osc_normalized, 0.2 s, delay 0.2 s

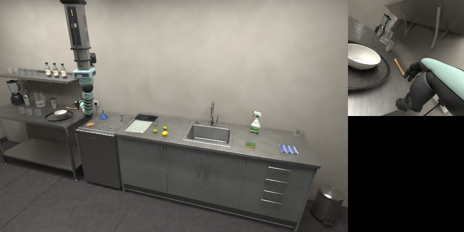R 529 382 125, 29 23 -93, 78 51 37, 53, tips 15 13 124, 24 81 125, 5 81 125, -14 81 122, -36 85 110. Base. Camera -2178 -853 1172, 92 -2 -40, -2 -100 1

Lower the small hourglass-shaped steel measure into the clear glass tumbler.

[0.062, -0.277, 0.047, -0.057, 0.084, -0.098, -0.24, 0.000, -0.009, 0.000, 0.001, 0.007, 0.000, 0.000, 0.010, 0.000, -0.001, 0.006, 0.000, -0.002, 0.007, 0.000, 0.000, 0.000, 0.000]
